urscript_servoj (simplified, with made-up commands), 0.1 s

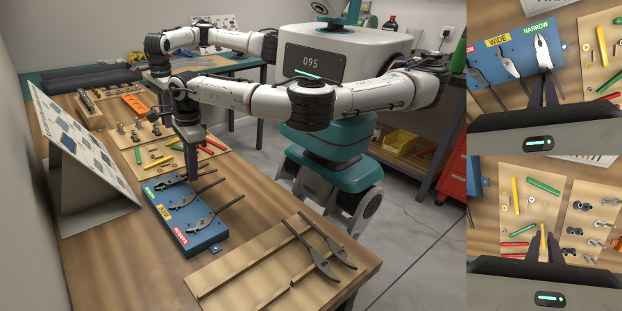R joints 99 71 -95 108 94 -93 37, 422 -363 93, 0 0 -100, 0 -100 0, 18. L joints 90 -7 -93 63 91 -87 -117, 472 -95 47, 0 0 -100, -13 -99 0, 7. Torso joints 355. Base. Camera 763 508 521, -50 -69 -53, -81 58 1
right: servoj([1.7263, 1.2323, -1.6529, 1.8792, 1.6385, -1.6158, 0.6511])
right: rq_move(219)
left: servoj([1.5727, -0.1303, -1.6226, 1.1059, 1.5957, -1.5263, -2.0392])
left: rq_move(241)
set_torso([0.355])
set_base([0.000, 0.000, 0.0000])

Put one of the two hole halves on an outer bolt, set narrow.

right: rq_move(220)
left: servoj([1.5681, -0.1286, -1.6249, 1.1075, 1.5916, -1.5224, -2.0391])
left: rq_move(255)
set_base([0.000, 0.000, 0.0004])
